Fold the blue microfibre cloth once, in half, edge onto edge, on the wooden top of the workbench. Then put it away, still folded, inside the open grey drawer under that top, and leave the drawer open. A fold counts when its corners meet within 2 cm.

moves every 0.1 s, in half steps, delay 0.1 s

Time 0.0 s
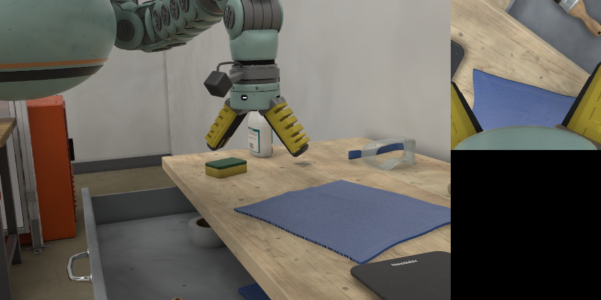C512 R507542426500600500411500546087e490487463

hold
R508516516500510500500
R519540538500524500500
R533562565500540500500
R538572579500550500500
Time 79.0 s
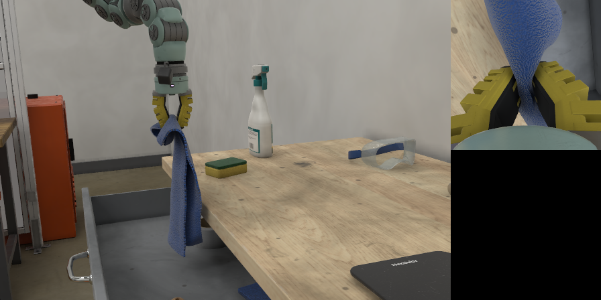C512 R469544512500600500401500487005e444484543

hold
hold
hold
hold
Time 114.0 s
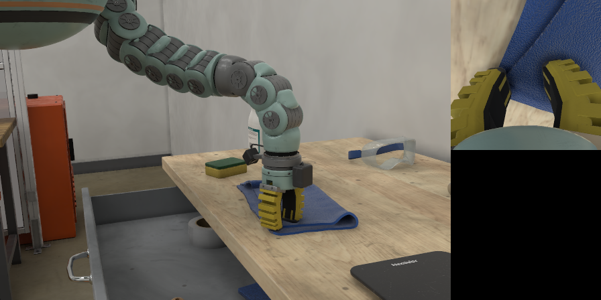C512 R520583466500600500569500572032e488520489

R502500500498500500500
R500502500
hold
hold
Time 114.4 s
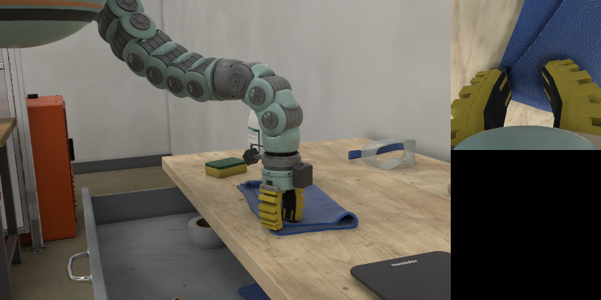C512 R521582466500600500570500572030e488521490

R500506500
R500508500
R498508500
hold
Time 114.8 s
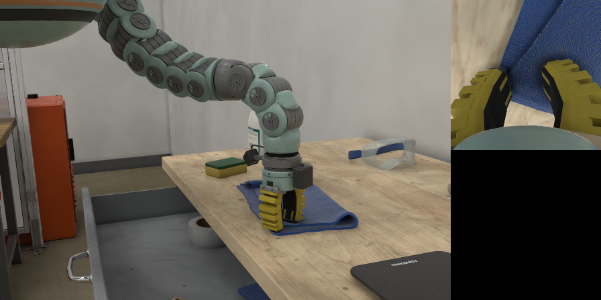C512 R521583466500600500569500572030e488521490

hold
R498506500500500502490
R498506500500500502490
R498506500500500500490
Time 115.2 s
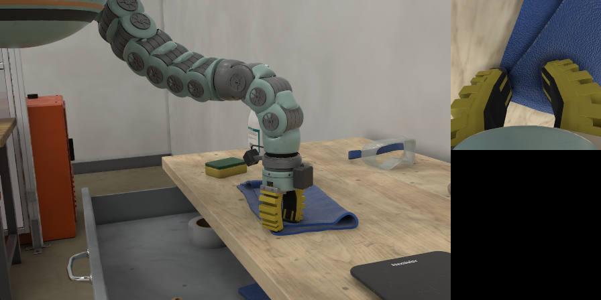C512 R521583467500600501569499572030e488521490

hold
hold
R496506498498500502490
R494506498498500502490
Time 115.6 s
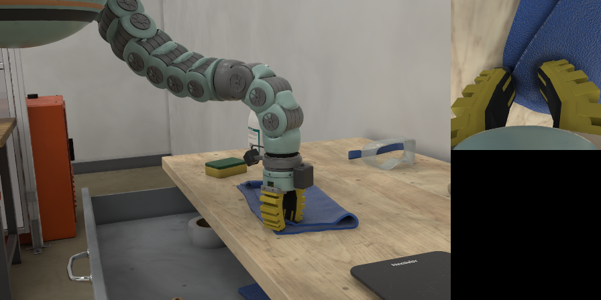C512 R521583467501600501569499572020e488521490

R494506498498500502490
R494506498500500502492
R496506498500500502494
hold
